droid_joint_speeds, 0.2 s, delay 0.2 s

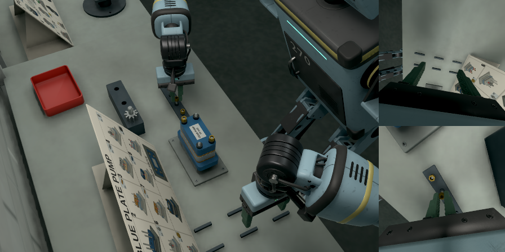R joints 111 45 -98 113 -96 82 -5, 449 -193 42, 0 0 -100, 96 -28 0, 12. L joints 120 60 -82 106 97 -102 -42, 473 325 197, 0 0 -100, 100 1 0, 78. Torso joints 430. Base. Camera 775 598 992, -26 -55 -79, -90 44 -1

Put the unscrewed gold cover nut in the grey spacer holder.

[-0.04, -0.02, -0.02, -0.03, -0.04, -0.03, 0.00, 1.00, 0.00, 0.00, 0.00, 0.00, 0.00, 0.00, 0.00, 0.29, 0.000, 0.000, 0.000, 0.00]
